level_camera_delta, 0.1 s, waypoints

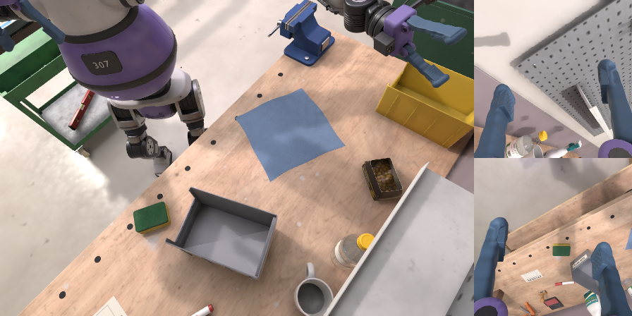R -476 362 492, 0 100 0, 100 0 6, 100. L 321 396 375, 49 -10 -87, -30 -95 -5, 100. Camera 783, -10 89 45, 99 11 0

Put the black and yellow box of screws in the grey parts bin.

R500500500500500500500 L462551456545525456500
